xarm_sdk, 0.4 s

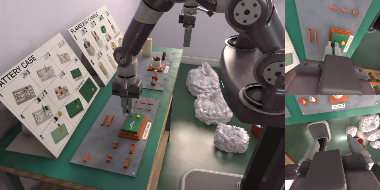R 276 -309 999, 0 0 -100, 0 -100 0, 94. L 466 98 875, 1 0 -100, -100 7 -1, 11. Camera 295 755 1418, 14 -80 -58, -98 -18 0
right.set_servo_cartesian([275.7, -308.5, 998.6, -179.9, 0.2, 0.0])
right.set_gripper_position(850)
left.set_servo_cartesian([466.4, 97.6, 875.2, -179.6, 0.2, -93.7])
left.set_gripper_position(97)

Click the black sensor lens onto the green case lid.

right.set_servo_cartesian([275.9, -308.5, 998.6, -179.9, 0.1, -0.1])
left.set_servo_cartesian([459.2, 92.4, 861.6, -179.8, 0.0, -93.8])
left.set_gripper_position(0)
